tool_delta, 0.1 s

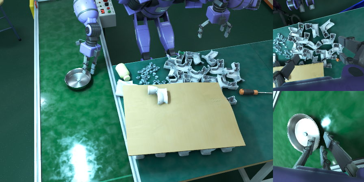R -278 1143 1089, -23 93 -30, 55 38 74, 25. L 419 934 1154, 0 100 0, 97 0 23, 128. Camera 1185, 1 78 63, 100 -1 0

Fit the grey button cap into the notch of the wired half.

R501500501500500500499
